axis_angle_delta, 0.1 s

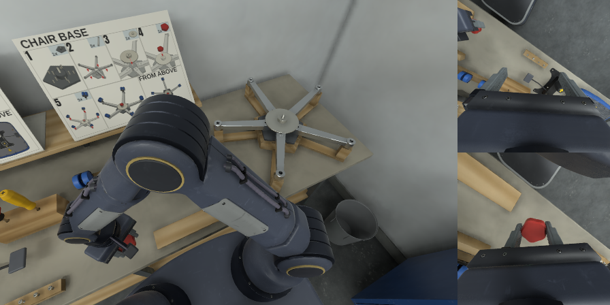R 273 180 865, 0 0 -100, -65 76 0, 47. L 227 425 1083, 0 0 -100, -48 88 0, 110. Base. Camera 36 -28 1508, 51 -25 -82, -43 -90 0

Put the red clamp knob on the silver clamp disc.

right position: 1.7 -4.7 0.7; rotation: -0.04 0.04 1.00 1.7; gripper: 3.7
left position: 0.0 0.0 0.0
base: 0.0 0.0 0.0
